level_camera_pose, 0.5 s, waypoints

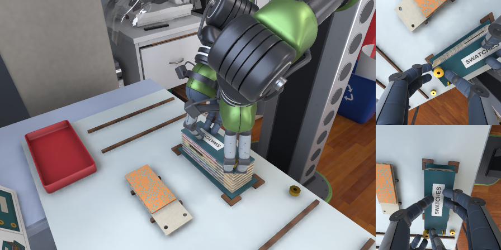R 27 352 451, 0 100 0, 69 0 73, 17, tips 0 -17 145, 12 16 146, -12 17 146. L 73 344 355, 1 100 0, 6 0 100, 24, tips 0 21 145, 12 -20 147, -12 -20 146. Base. Camera 446, -2 60 80, 100 3 0
R507588363500600500569500573017t500500500i500500500m500500500 L518586339501600500506500600024t500500500i500500500m500500500 B500500500

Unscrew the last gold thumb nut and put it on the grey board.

R507589363500600500569500573018t500500499i500501500 L518587339501600500506500600015t500495500i500505500m500505500
